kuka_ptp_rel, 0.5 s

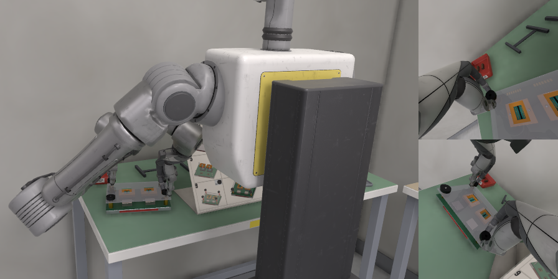R joints 89 9 -96 112 -135 90 -57, 401 111 69, 0 0 -100, 100 8 0, 11, tips 15 31 134, 16 69 135, 7 48 68, -11 47 60. L joints 18 45 -37 127 19 -82 53, 555 242 68, 0 -1 -100, -100 6 0, 10, tips 16 -33 134, 17 -71 136, 7 -49 68, -11 -47 60. Torso joints 812. Base. Camera -638 564 589, 83 -48 -30, -49 -87 4

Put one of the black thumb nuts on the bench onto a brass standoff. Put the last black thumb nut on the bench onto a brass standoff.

R: PTP_REL {A1 -1.05, A2 -1.07, A3 0.15, A4 -1.59, A5 0.67, A6 2.15, A7 2.42}
R: GRIP(0.0)
R: SET_thumb({thumb_x 0.0, thumb_y 0.1, thumb_z -0.9})
L: PTP_REL {A1 -0.29, A2 1.46, A3 -0.15, A4 -0.44, A5 2.39, A6 3.76, A7 -3.60}
L: GRIP(0.0)
